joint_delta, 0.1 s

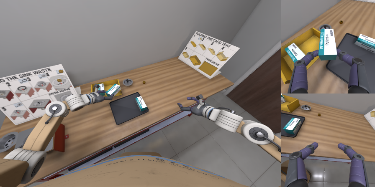R joints -7 51 -18 125 -20 -37 135, 419 -269 151, 76 30 -57, 46 -88 14, 55, tips 0 -36 146, 0 35 147. L joints 12 25 -10 96 -42 -34 126, 510 219 113, 70 -41 -59, -50 -87 0, 40, tips 0 28 145, 0 -29 146. Torso joints 636. Base. Head 0 52. Camera 90 0 648, 62 0 -79, 0 -100 0

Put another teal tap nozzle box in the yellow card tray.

Rt500500500i500501500 L462445474542683395441486t500474490i500538484 B500500500
